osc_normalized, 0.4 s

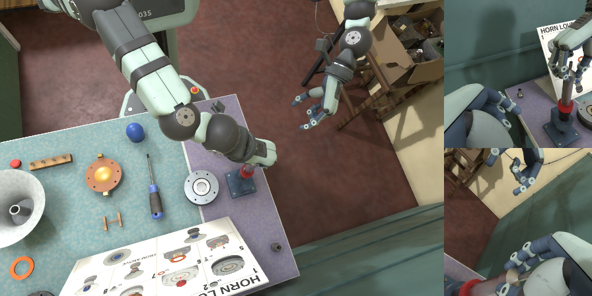R 586 84 213, 2 2 -100, 35 94 3, 16, tips 14 23 104, 20 50 105, 5 54 105, -9 36 47. L 525 235 228, -9 -66 -75, -99 14 0, 36, tips 13 -6 104, 13 -72 105, 5 -37 62, -8 -34 55. Base. Camera 713 -121 807, -28 22 -93, 38 92 10

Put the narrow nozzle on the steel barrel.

[-0.006, 0.002, -0.021, 0.000, 0.000, 0.000, 0.96, 0.000, 0.000, 0.000, 0.000, 0.000, 0.000, 0.000, 0.000, 0.000, 0.000, 0.000, 0.000, 0.000, 0.000, 0.000, 0.000, 0.000, 0.000, 0.12, 0.000, 0.000, 0.000, 0.000, 0.000, 0.000, 0.000, 0.000, 0.000, 0.000, 0.000, 0.000, 0.000, 0.000, 0.000]
